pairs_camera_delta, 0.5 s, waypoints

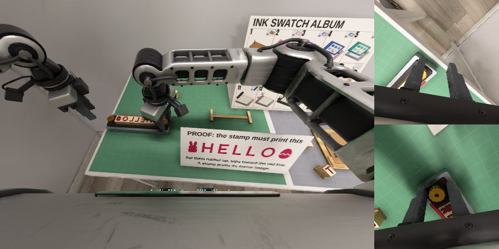R -78 -10 441, 0 52 86, -43 77 -46, 34. L -327 -44 422, 0 52 86, -44 -77 47, 36. Base. Head 0 59. Camera 419, 0 -52 -86

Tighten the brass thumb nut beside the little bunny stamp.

R: position x=+0 y=-2 z=+0 rotation rx=+0.1 ry=-20.5 rz=-34.1 | base forward=+0 left=+0 turn_left=+0.0
